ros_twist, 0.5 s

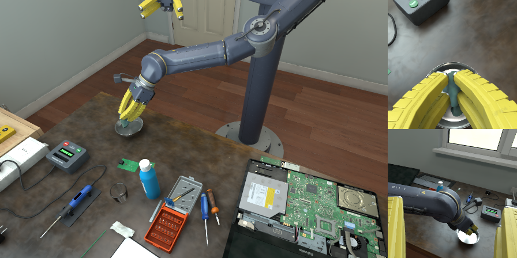R 530 -202 361, 85 51 -15, 51 -86 0, 110. L 796 -177 73, 58 -29 -76, -45 -89 0, 5. Camera 1119 451 665, -53 -46 -72, -64 77 -3

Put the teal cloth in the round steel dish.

right_twist: {linear: {x: 0.000, y: 0.000, z: 0.000}, angular: {x: 0.00, y: 0.00, z: 0.00}}
right_gripper: {position: 0.110}
left_twist: {linear: {x: -0.003, y: 0.004, z: -0.082}, angular: {x: 0.00, y: 0.00, z: 0.00}}
left_gripper: {position: 0.004}
